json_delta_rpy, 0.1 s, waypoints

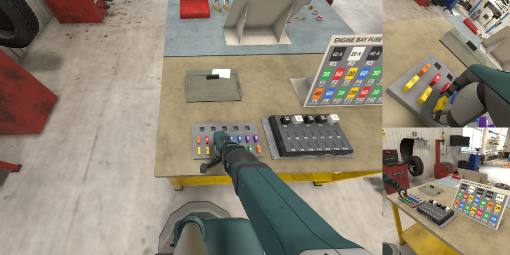R 49 437 50, 0 0 -100, 1 100 0, 13, tips 15 27 124, 15 66 125, 6 43 70. Base. Head 88 62. Camera -58 238 613, 2 47 -88, 100 -4 0

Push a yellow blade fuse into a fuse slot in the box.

{"arm": {"position": {"x": 0.1, "y": 2.7, "z": 22.0}, "rotation": {"roll": -0.2, "pitch": 0.3, "yaw": 0.2}, "grip": 0.00, "thumb": {"thumb_x": 1.0, "thumb_y": 12.7, "thumb_z": -2.9}, "index": {"index_x": 1.6, "index_y": -12.1, "index_z": -3.2}, "middle": {"middle_x": 0.0, "middle_y": -0.1, "middle_z": -1.3}}, "base": {"forward": -0.6, "left": 0.0, "turn_left": 0.0}, "head": {"pan": -0.3, "tilt": -0.1}}
